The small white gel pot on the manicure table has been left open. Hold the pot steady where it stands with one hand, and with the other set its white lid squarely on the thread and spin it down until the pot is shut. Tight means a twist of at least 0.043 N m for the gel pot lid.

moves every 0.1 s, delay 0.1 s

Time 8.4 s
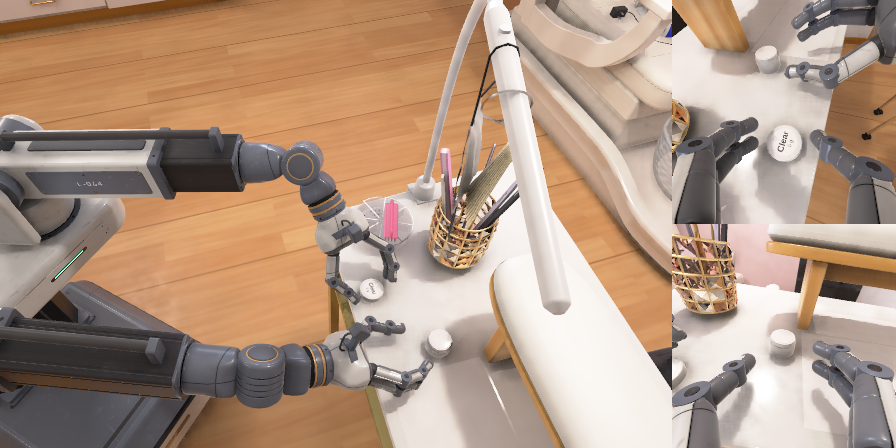C554 R529684318590535527535482408062t500460646i512539647m488539647e449662304 L516689350546571446416516448056t500537645i512464646m488464646e463647384

L499500500
hold
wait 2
L499499500t500492500i500508500m500508500
L499500500t500488500i500512500m500512500
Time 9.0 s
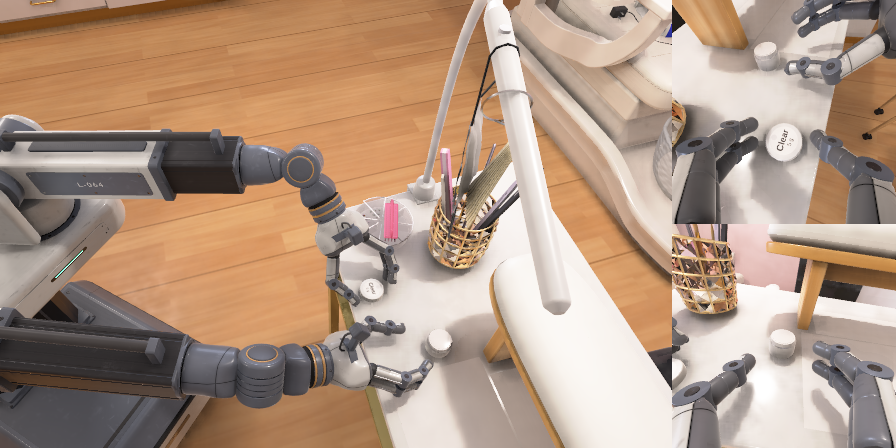C554 R529684318590535527535482408062t500460646i512539647m488539647e449662304 L516691350546571446416516448056t500537645i512464646m488464646e463648384

Lt500491500i500508500m500508500
Lt500496499
Lt500493498i500505499m500506499
Lt500491497i500506498m500507498
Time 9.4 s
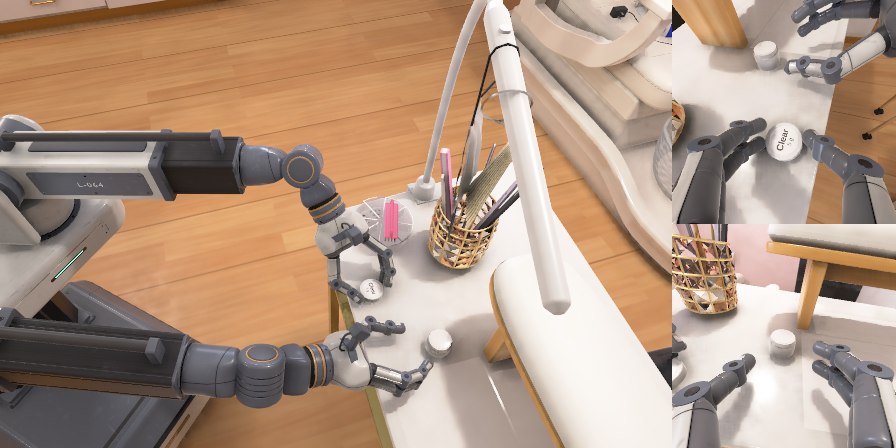C554 R529684318590535527535482408062t500460646i512539647m488539647e449662304 L516691350546571446416515448039t500529646i512473647m488472647e463648384

Lt500494499i500504499m500506499
Lm500507499
Lt500496500
hold
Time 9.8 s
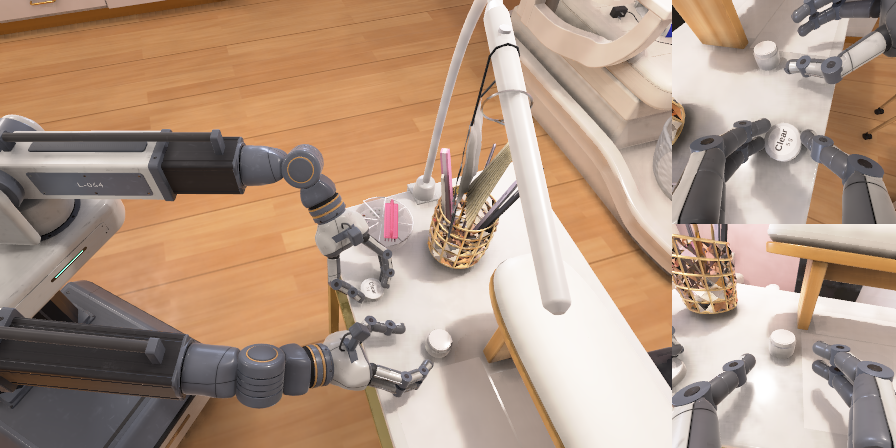C554 R529684318590535527535482408062t500460646i512539647m488539647e449662304 L516691350546571446416516448035t500527645i512478645m488472647e463648384

Lt500495499i500501500m500508498
hold
hold
R503499501 L499493499500499500500
R507501503 L501487498500498500500
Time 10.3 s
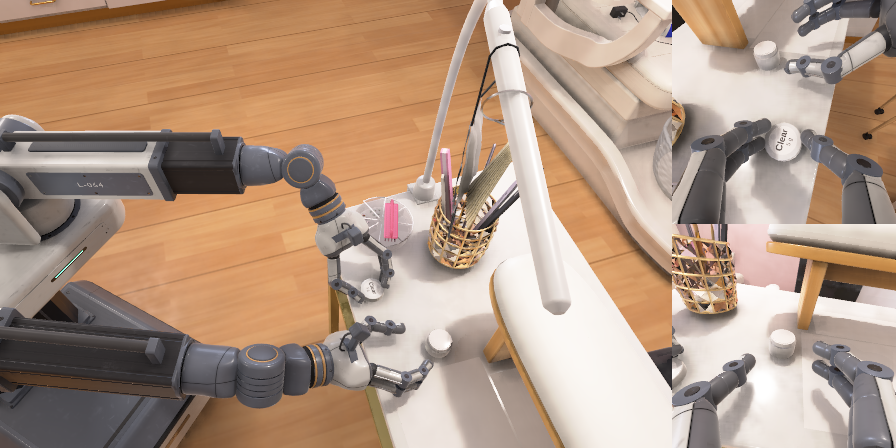C554 R529684318590535527535482408062t500460646i512539647m488539647e449662304 L516691350546571446416516448034t500527645i512478645m488472647e463648384

R514503505 L506478493500496500500
R519505507 L513473488500494500500
R521506507 L521475482500493499500
R519506507 L527483477500492499500
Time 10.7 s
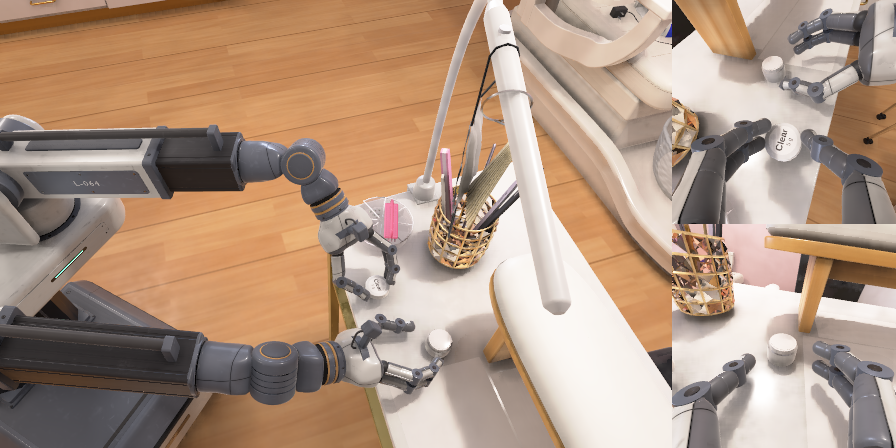C554 R535685320590535527535482408062t500460646i512539647m488539647e454664306 L519684347549571449419515444034t500527645i512479645m488472647e464642381

R514505505 L530490474500493500500
R509503504 L531495473500493500500
R505501502 L528498475500494499500
R502499501 L523500479500494499500
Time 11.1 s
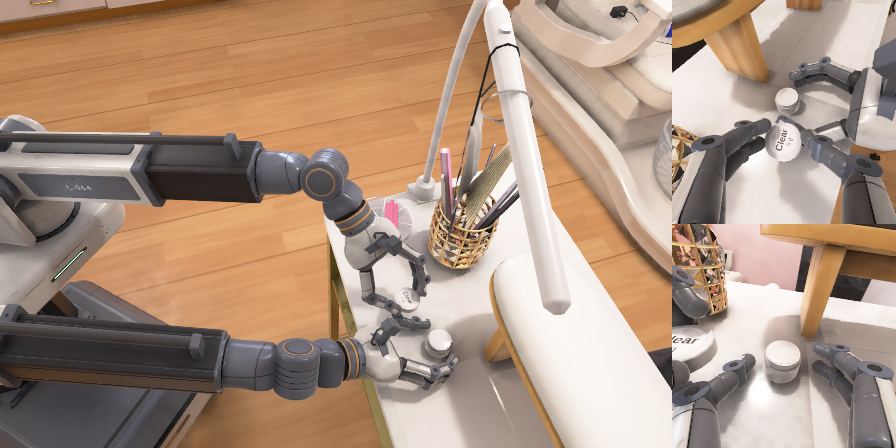C554 R541688322590535527535482408062t500460646i512539647m488539647e461666307 L531679337553571454425516436034t500527645i512479645m488472647e473638370

L516500486500495500500
R499498500 L509500491500496500500
L503499497500497499500
hold
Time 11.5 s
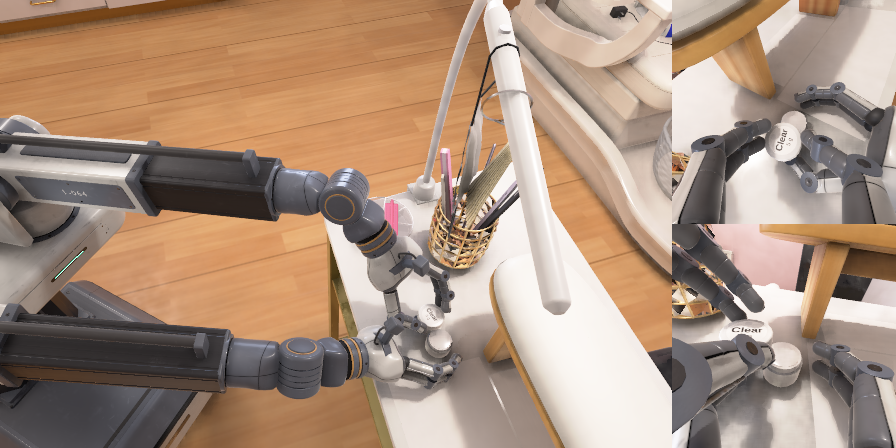C554 R542689323590535527535482408062t500460646i512539647m488539647e462666308 L539680331557571458429516431034t500527645i512479645m488472647e479639362

hold
hold
Rt500510500i500510500m500491500
Rt500513500i500516500m500487500
Ri500513500m500487500
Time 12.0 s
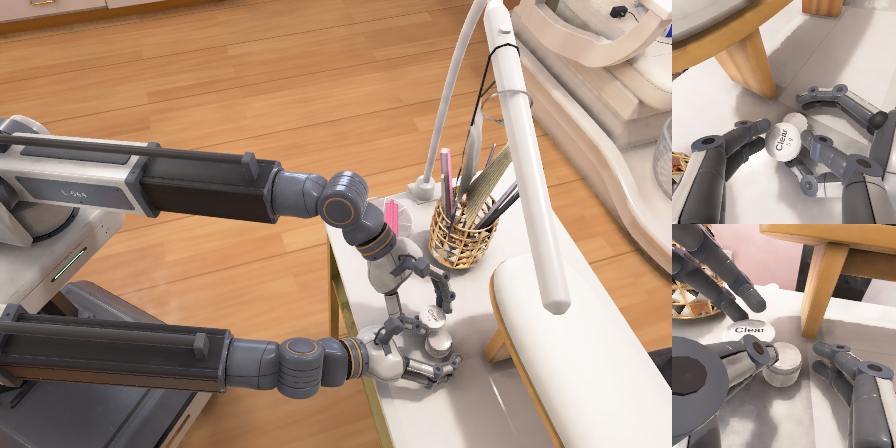C554 R542688323590535527535482408061t500461646i512540647m488538647e462666308 L539680331558571459430516430034t500527645i512479645m488472647e479639361

Ri500509501m500488500
Ri500507501
Ri500506501m500492499
Rt500503500i500507500m500489498
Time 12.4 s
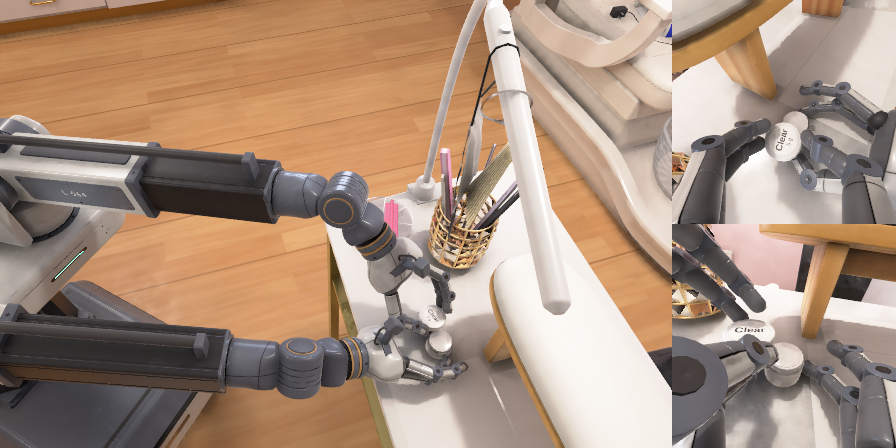C554 R542688322590534527535482408052t500471646i512555648m488525648e462666308 L539680331558571459430516430034t500527645i512479645m488472647e479639361

Rt500505499i500507500m500486496
Rt500507498i500507499m500484495
Rt500509497i500507499m500484495
Rt500511496i500507499
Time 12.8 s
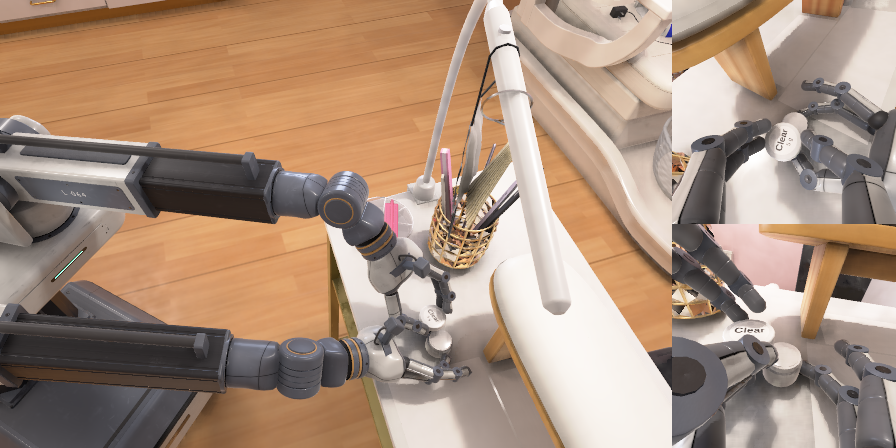C554 R542688322590534527535482408056t500470646i512564648m488522647e462666308 L539680330558571459430516430034t500527645i512479645m488472647e479639361

hold
L499498499
L500498497
L502498494
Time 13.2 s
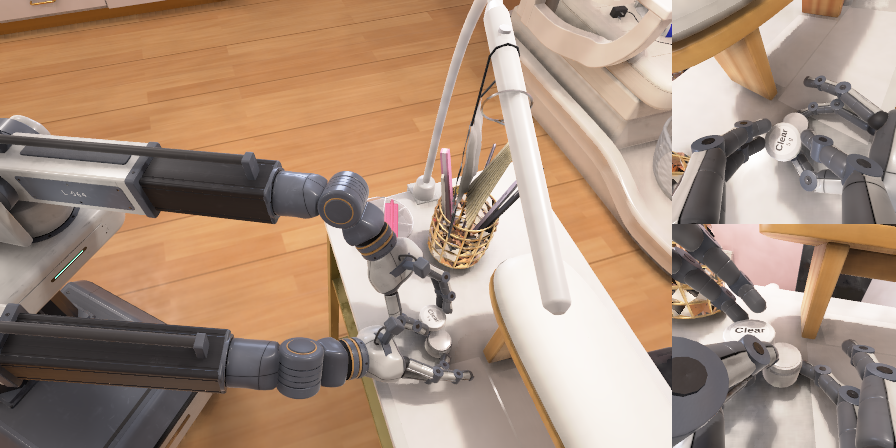C554 R542688323590534527535482408059t500471645i512571647m488522647e462666308 L539680330558571459430516430034t500527645i512479645m488472647e479639361

L503499490
L504499487
L504501486
L504502488
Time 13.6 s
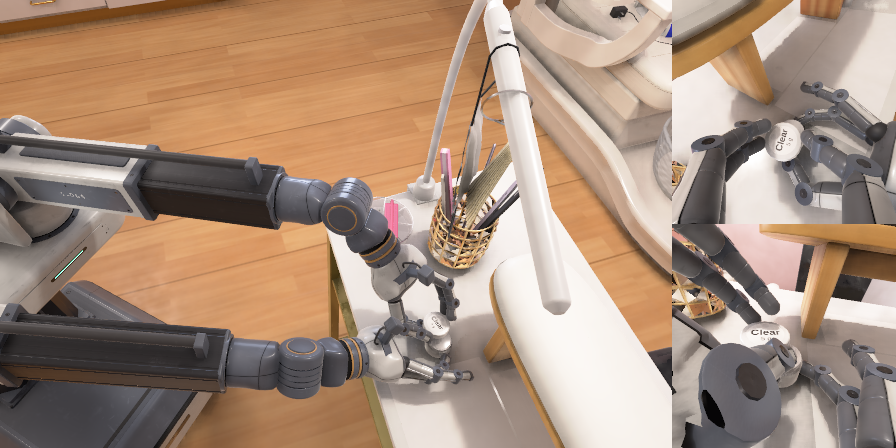C554 R542688323590535527535482408059t500471645i512571647m488522647e462666308 L540681327558571459430516430034t500527645i512479645m488472647e481639358

L502503492
L501503496
L499503499
L499503500
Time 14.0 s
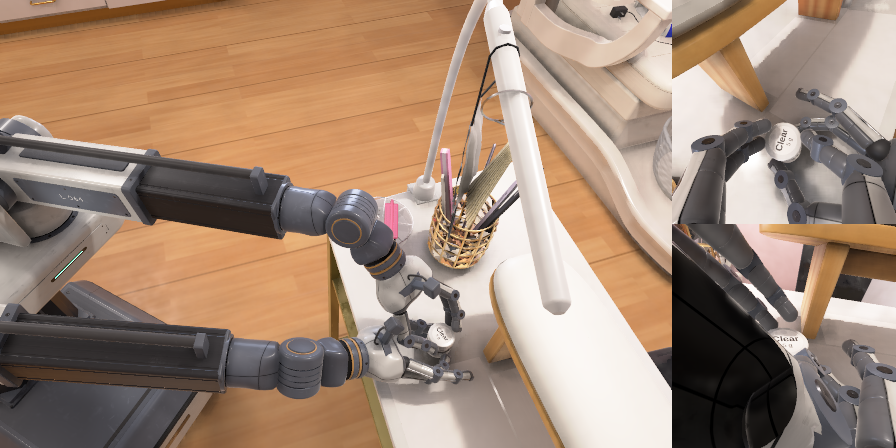C554 R542688323590535527535482408059t500471645i512571647m488522647e462666308 L542682323558571459430516430034t500527645i512479645m488472647e482640355

L499503500
L499502501
L499502501
L499501500
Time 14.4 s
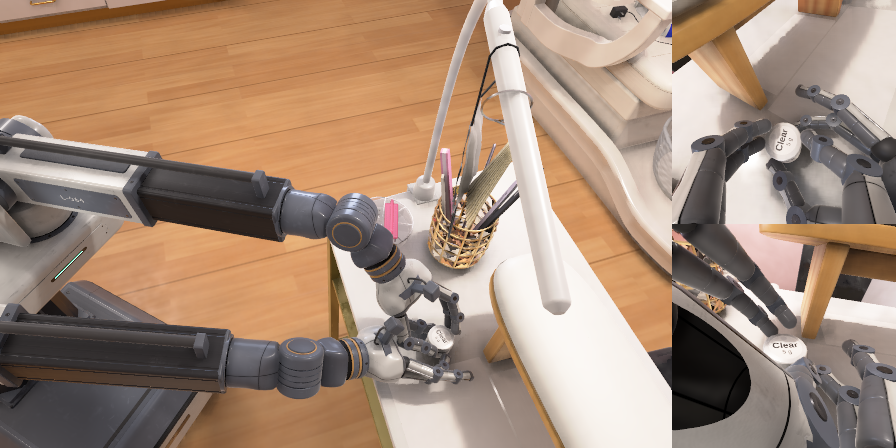C554 R542688323590535527535482408059t500471645i512571647m488522647e462666308 L542684323558571459430516430034t500527645i512479645m488472647e482642355

L499501500
hold
L499499500
hold
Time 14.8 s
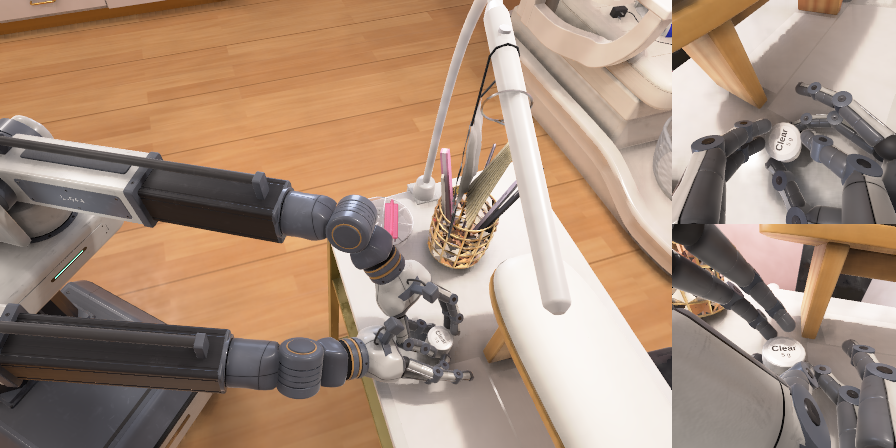C554 R542688323590535527535482408059t500471645i512571647m488522647e462666308 L542685323558571459430516430034t500527645i512479645m488472647e482643355

hold
L499499500500504500500
L499499501500508500500
L500499501500512500500
L500498501500515500500
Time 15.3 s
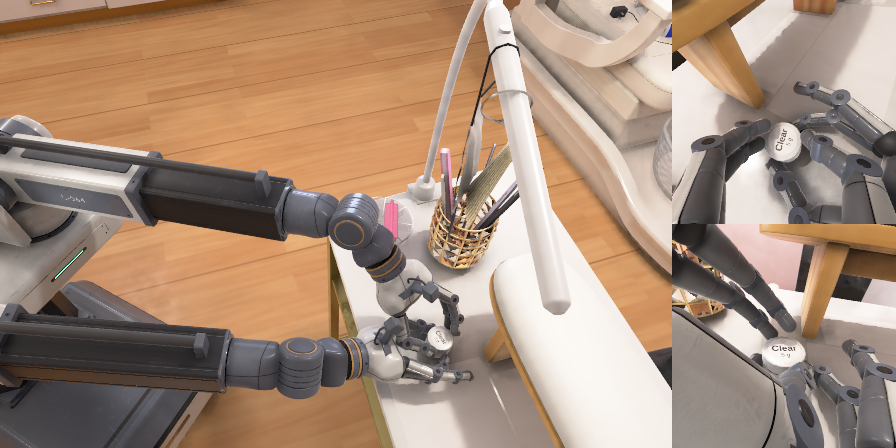C554 R542689323590535527535482408059t500471645i512571647m488522647e462666308 L542685323556571456427516434034t500527645i512479645m488472647e483643357

L500498501500518500500m500509498
L500498501500518500500t500493499i500502500m500510498
L500498501500518500500t500495499i500501500m500509498
L500498501500517500500m500508498
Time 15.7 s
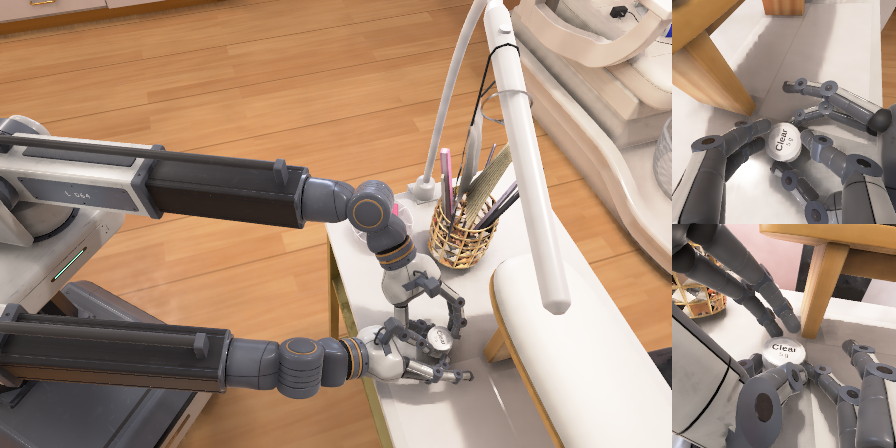C554 R542688323590535527535482408059t500471645i512571647m488522647e462666308 L542685323544571445414516452034t500527645i512479645m488472647e490643362

L500499501499515500500i500499500
L499499501499511500500t500496499
L499498500500506500500
hold
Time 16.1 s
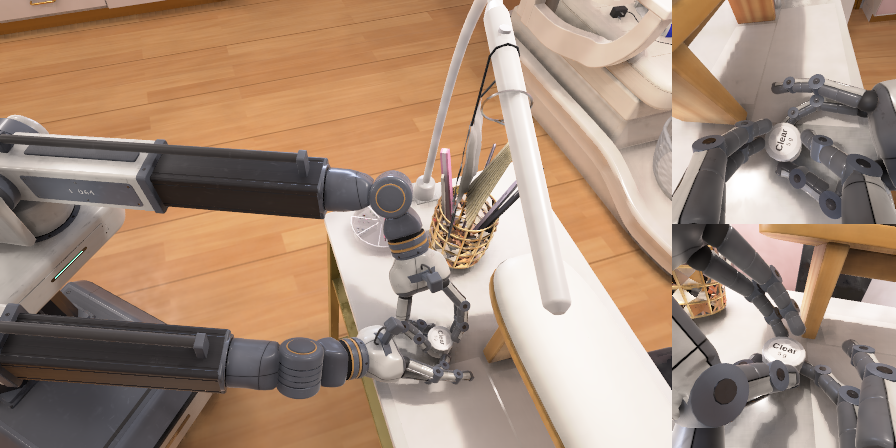C554 R542688323590535527535482408059t500471645i512571647m488522647e462666308 L542685323532570436406516471034t500527646i512479645m488472646e497643367

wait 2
Lt500498499m500504499
Lt500500499m500501500
Lt500501500i500498500m500498500
Lt500503500i500497500m500497500
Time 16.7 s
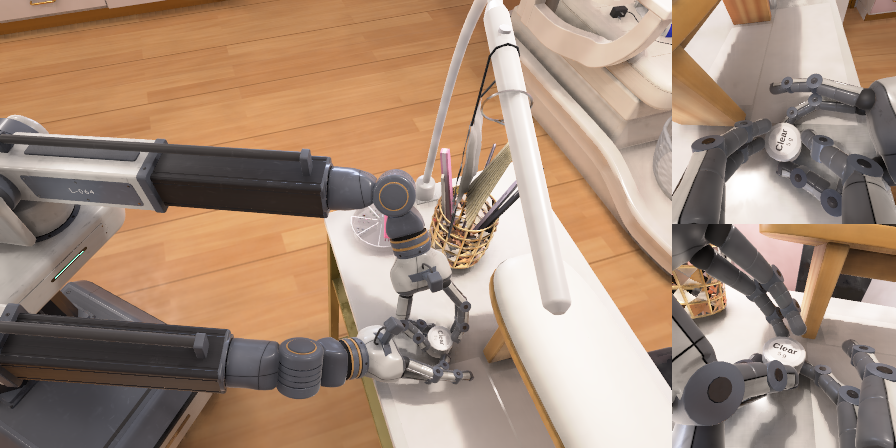C554 R542688323590535527535482408059t500471645i512571647m488522647e462666308 L541685323530571436405516473035t500527645i512479645m488472646e498643367

Lt500504500i500495500m500496500
hold
Li500495501m500499500
Li500495501m500501500
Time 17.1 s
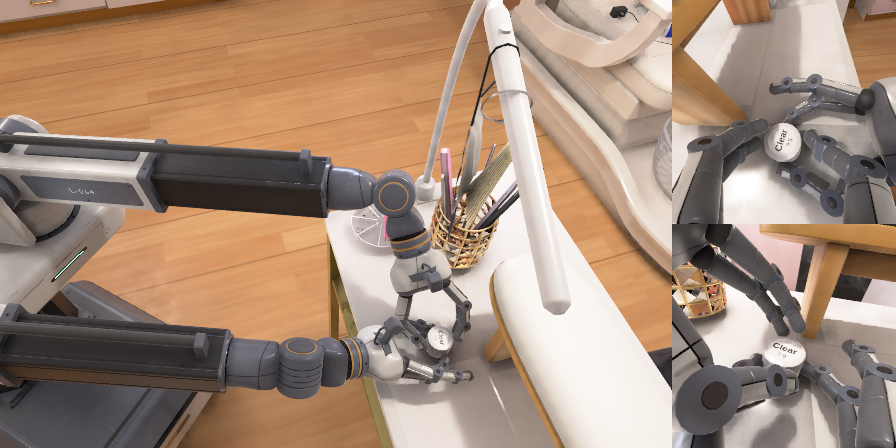C554 R542688323590535527535482408059t500471645i512571647m488522647e462666308 L541685323530571436405516473043t500531645i512475645m488468647e498643367

hold
L499497500
L499492500499499501500
L499484500498496503500i500499500
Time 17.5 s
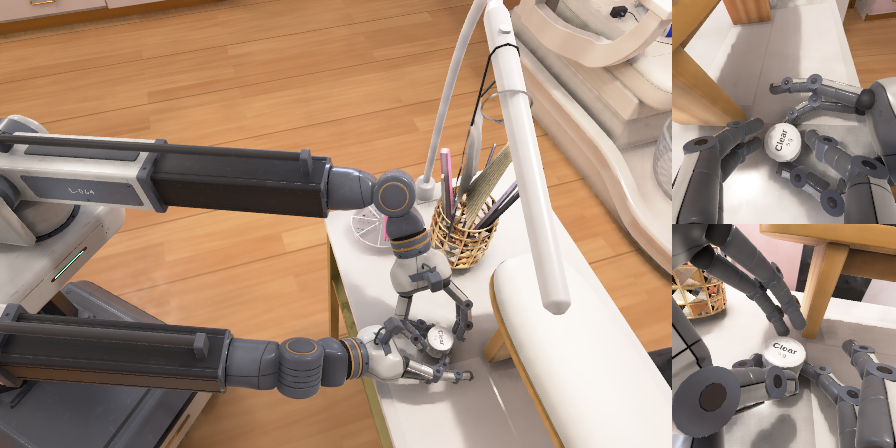C554 R542688323590535527535482408059t500471645i512571647m488522647e462666308 L541685323530571436405516473045t500532645i512470646m488469647e498643367

L499482500498494505500
L499487499498494506500
L500494499498496504500
L500497499499498502500
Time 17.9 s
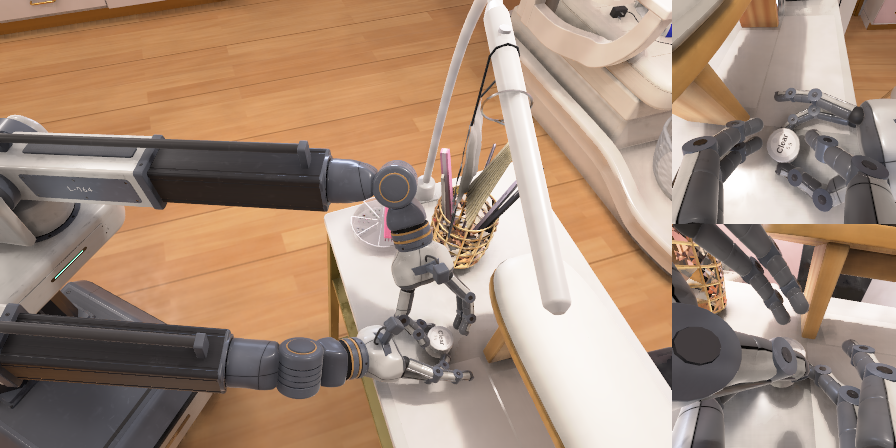C554 R542688323590534527535482408059t500471645i512571647m488522647e462666308 L541680323530571436406509466045t500532645i512470646m488469647e498638366

hold
hold
hold
Lt500492500i500508500m500508500
Lt500488500i500511500m500512500
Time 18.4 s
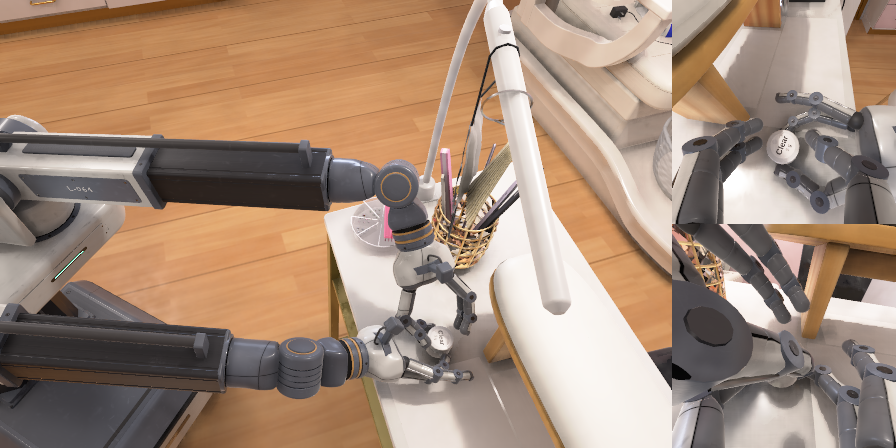C554 R542688323590535527535482408059t500471645i512571647m488522647e462666308 L542680323530571436407507464045t500532645i512470646m488469647e498638366

Lt500488500i500511500m500512500
Lt500499500i500501500m500501500
Lt500495499i500504499m500504499
Lt500499500i500501500m500502500
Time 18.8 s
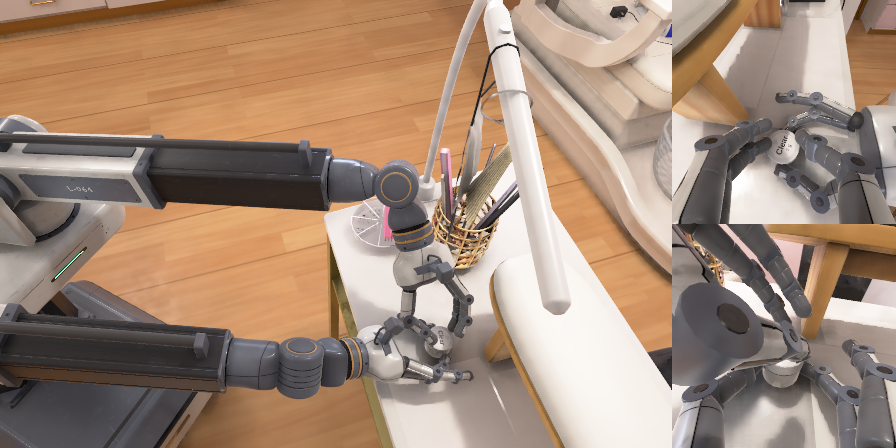C554 R542688323590535527535482408059t500471645i512571647m488522647e462666308 L542680323530571436407507464026t500522645i512479646m488479647e498638366

Lt500494499i500504499m500505499
Lt500491497i500506498m500507498
Lt500500501i500501500m500500501
Lt500498500i500502500m500502500
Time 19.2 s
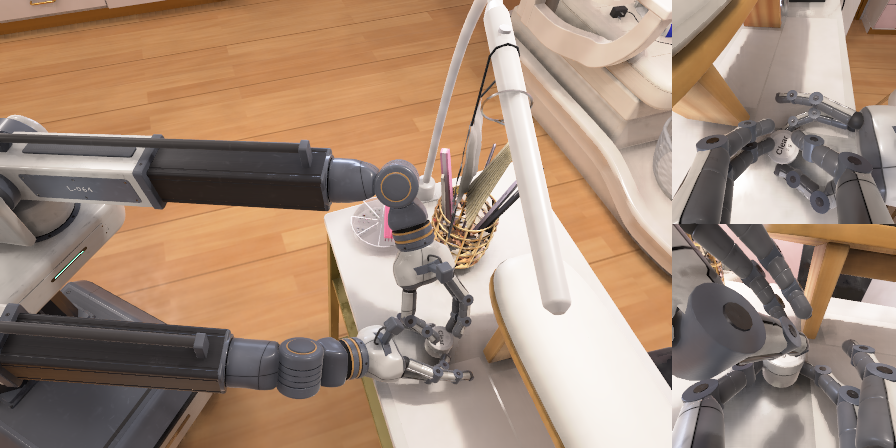C554 R542688323590535527535482408059t500471645i512571647m488522647e462666308 L542680323530571436407507464014t500515644i512483645m488484645e498638366

Lt500503502i500499502m500500501
Lt500498499i500500501m500502499
Lt500494498i500504499m500505498
L500498499t500501500i500501500m500500501
Lt500503501m500499501
hold
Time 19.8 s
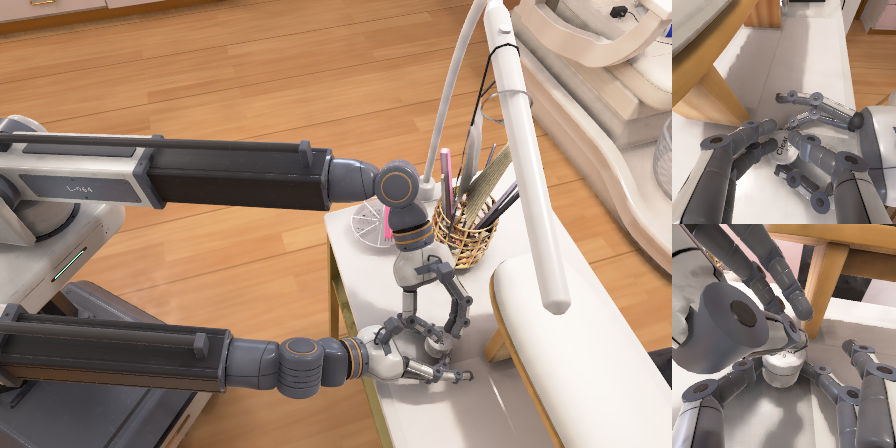C554 R542688323590535527535482408059t500471645i512571647m488522647e462666308 L542680323530571436407507464011t500514644i512485646m488486646e499638366

L499499500t500502501
L499500500
L499501500
L499502500
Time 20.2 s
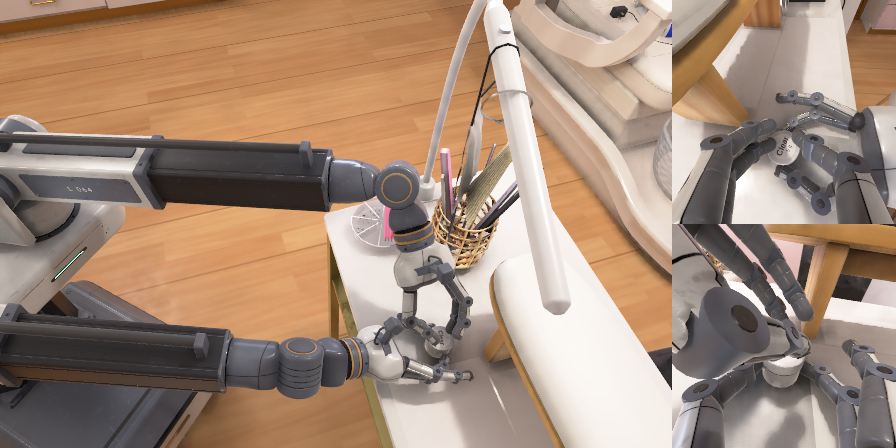C554 R542688323590535527535482408059t500471645i512571647m488522647e462666308 L542680323530571436407507464016t500517645i512484646m488484646e499638366

L499503499
L500503499
L500502497
L500500494
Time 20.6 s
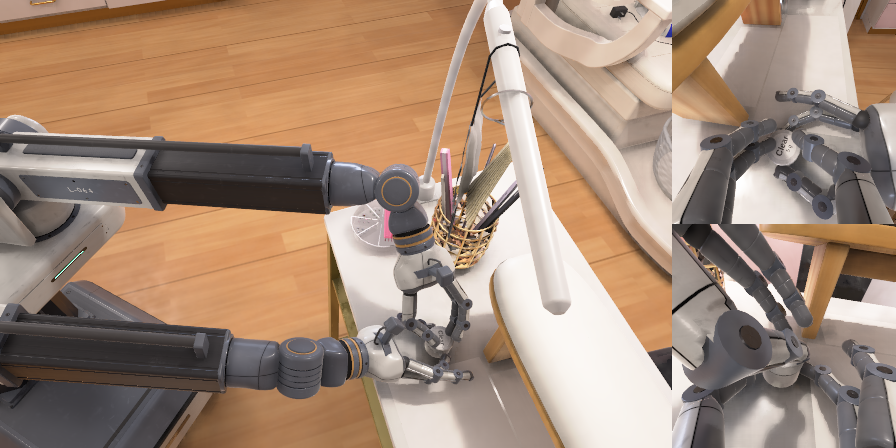C554 R542688323590535527535482408059t500471645i512571647m488522647e462666308 L542682323530571436407507464016t500517645i512484646m488484646e499639366

L499499491
L497499491
L495499492
L493499493
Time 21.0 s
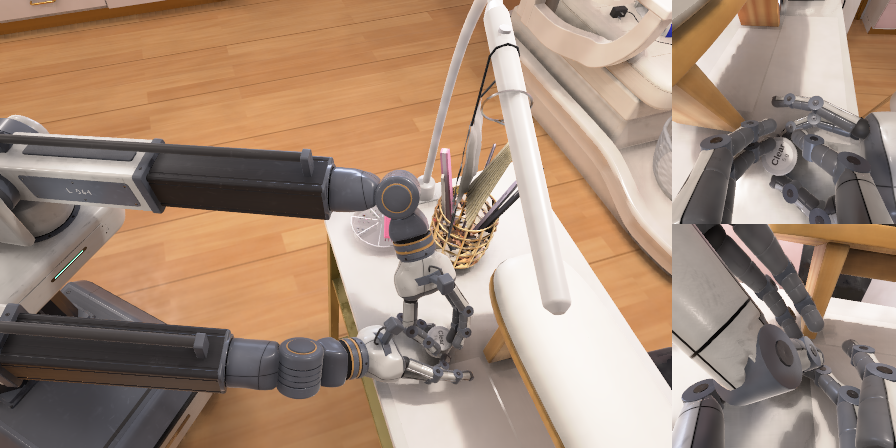C554 R542688323590535527535482408059t500471645i512571647m488522647e462666308 L542682320530571436407508464016t500517645i512484646m488484646e499640364

L492499495
L492499497
L491499498
L490499500
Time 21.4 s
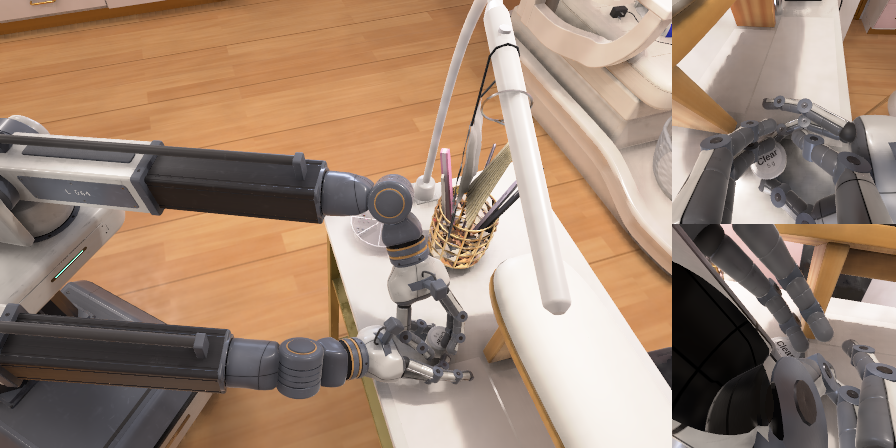C554 R542688323590535527535482408059t500471645i512571647m488522647e462666308 L539682318530571436407508464016t500517645i512484646m488484647e496640362

L491499502
L492499504
L493499506
L494499508
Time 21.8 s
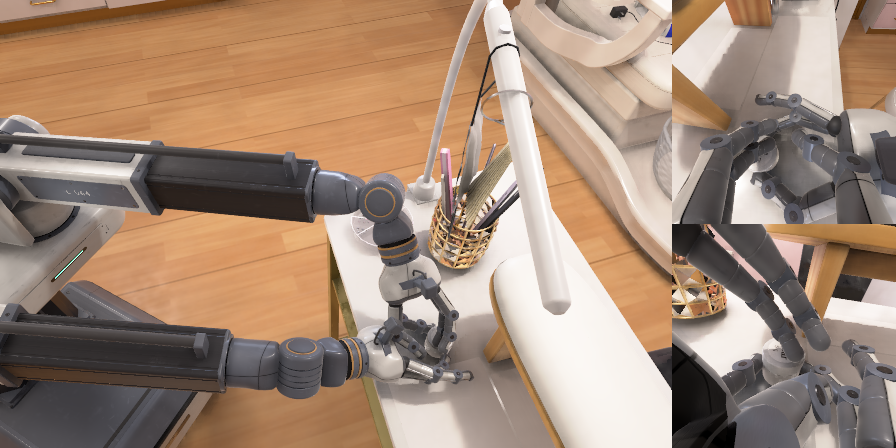C554 R542688323590534527535482408059t500471645i512571647m488522647e462666308 L536682319530571436407508464016t500517645i512484646m488484647e493640362

L497499509
L499499509
L501499509
L502499508m500499501
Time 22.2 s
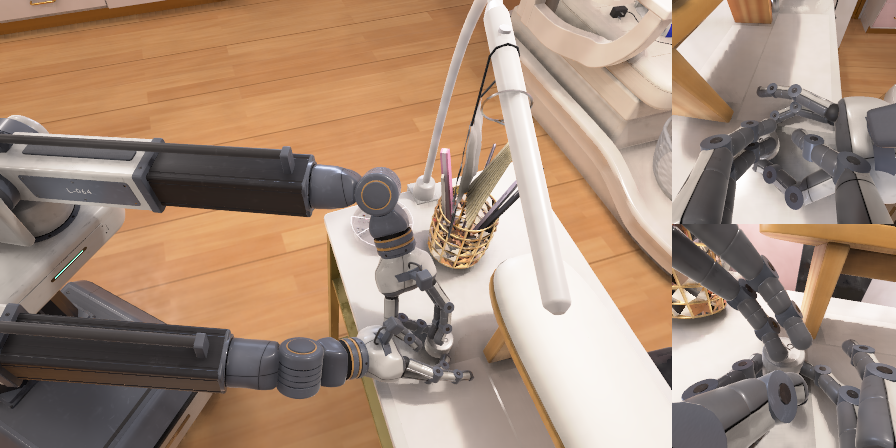C554 R542689323590535527535482408059t500471645i512571647m488522647e462666308 L535682322530571436407508464015t500517645i512484646m488485646e492640365

L504499506
L506499505
L506497504
L504494502m500497501
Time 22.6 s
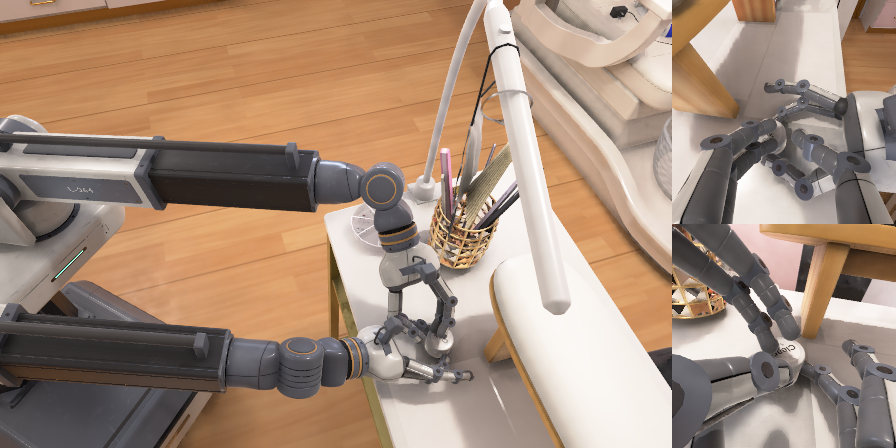C554 R542689323590534527535482408059t500471645i512571647m488522647e462666308 L537682325530571436407507464015t500517645i512484646m488486646e494640367

L501491501m500496501
L500490500m500499500
L499492500
hold
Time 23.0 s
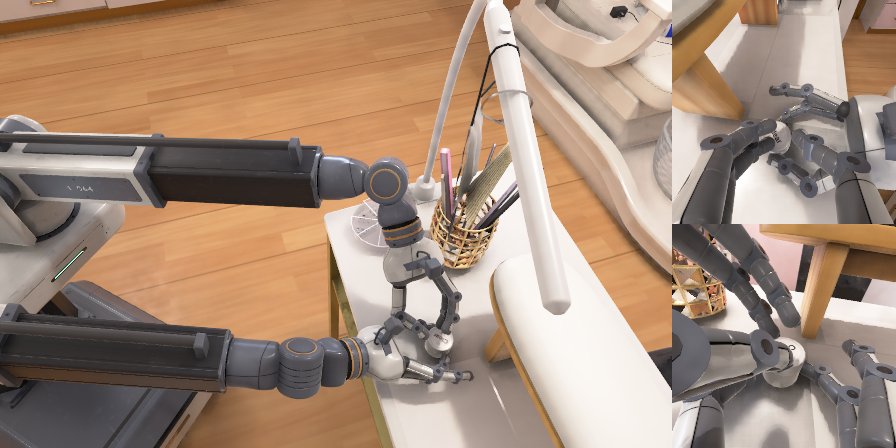C554 R542688323590534527535482408059t500471645i512571647m488522647e462666308 L538680325530571436407507464016t500517645i512484646m488483647e495638368

hold
hold
L499497500500497499500t500509500i500491500m500492499
L499497500500493499500t500517500i500483500m500484499
L499497499501490498500m500485500
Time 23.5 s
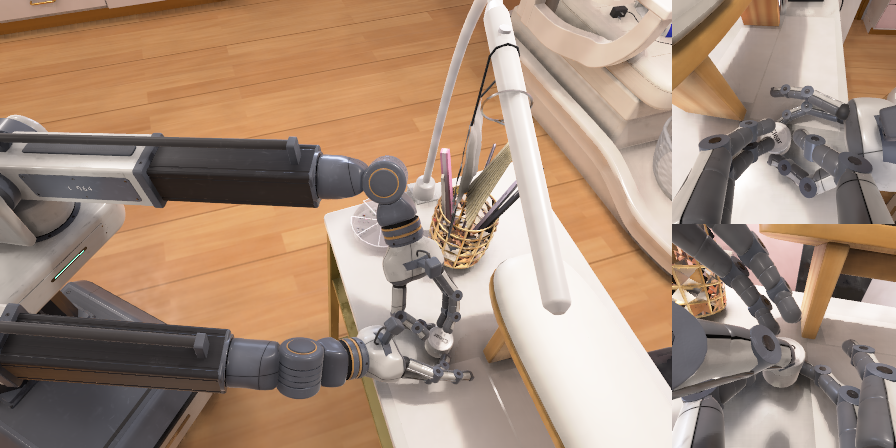C554 R542688323590535527535482408059t500471645i512571647m488522647e462666308 L538679325532571437408508462023t500521645i512480646m488480647e494637368

L500498498502487498500
L501498497502485498500
L501499497502485497500m500498500
L503501497502485497500
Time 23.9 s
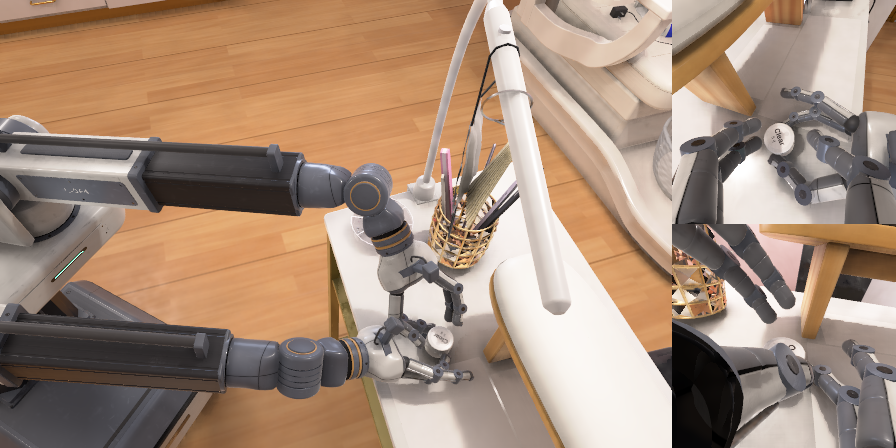C554 R542688323590534527535482408059t500471645i512571647m488522647e462666308 L539679325545571446417511446049t500534645i512467646m488468647e488637364

L504502496502486498500
L504502497502488498500
L503501497501491498500
L501501499501495499500
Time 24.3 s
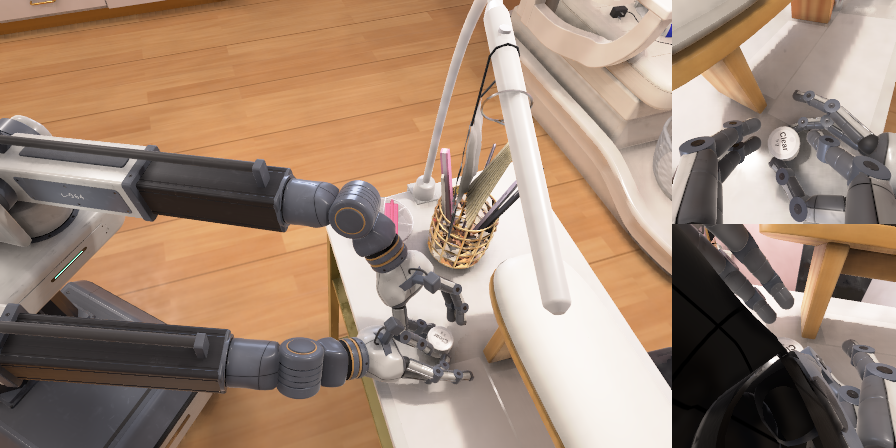C554 R542688323590535527535482408059t500471645i512571647m488522647e462666308 L541680323556571457428515432050t500534645i512467646m488467647e483638357

L500501499
hold
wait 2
L499500500
L500503500
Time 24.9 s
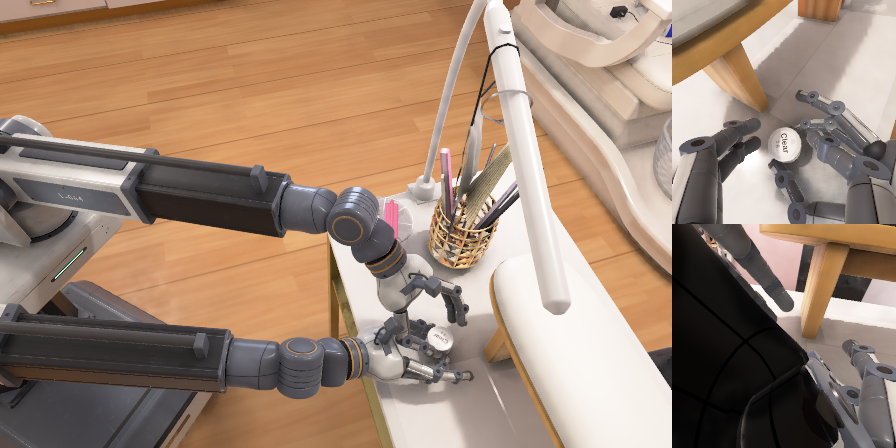C554 R542688323590535527535482408059t500471645i512571647m488522647e462666308 L542681323557571459430516430050t500534645i512467646m488467647e482639355

L500507500
L499508500
L499507500
L499504500
